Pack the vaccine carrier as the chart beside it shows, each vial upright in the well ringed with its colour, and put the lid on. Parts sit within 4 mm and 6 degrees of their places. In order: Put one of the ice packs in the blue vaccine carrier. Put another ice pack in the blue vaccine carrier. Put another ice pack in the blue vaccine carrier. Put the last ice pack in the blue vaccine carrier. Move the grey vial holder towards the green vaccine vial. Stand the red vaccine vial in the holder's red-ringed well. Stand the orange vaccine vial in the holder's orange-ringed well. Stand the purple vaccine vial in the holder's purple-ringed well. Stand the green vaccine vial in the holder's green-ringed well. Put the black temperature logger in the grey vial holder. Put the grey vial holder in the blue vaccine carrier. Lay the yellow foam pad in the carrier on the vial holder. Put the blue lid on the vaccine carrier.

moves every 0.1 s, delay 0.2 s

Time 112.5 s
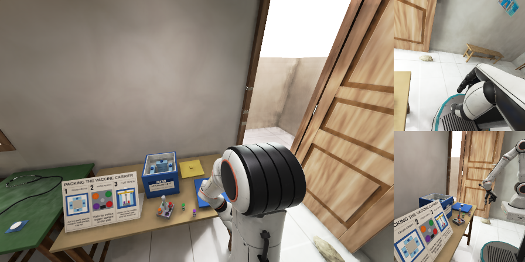C528 R552690340506599512588500453020t521537677i522596678m509562605r486557594l470555585e527542286

R483502510499493501500
R474502515498489501500
R468503519498486501500
R462504523497484501500
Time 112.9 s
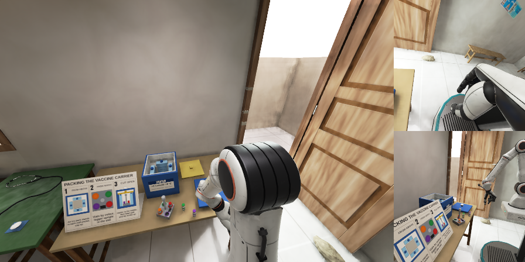C528 R547691343505599511591500459020t521537677i522596678m509562605r486557594l470555585e524543288

R459504526497483501500
R457504526497482502500
R457505526498481502500
R457505526498482502500
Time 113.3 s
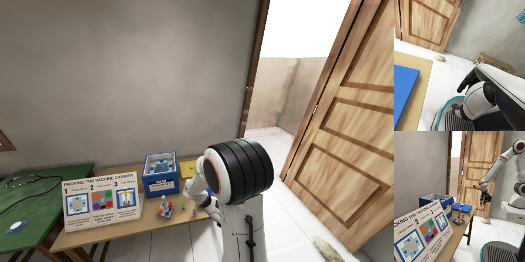C528 R527693355502600507599499486020t521537677i522596678m509562605r486557594l470555585e517546295

R456505527497482502500
R457507527497482501500
R459511525498482501500
R467516520499485501500
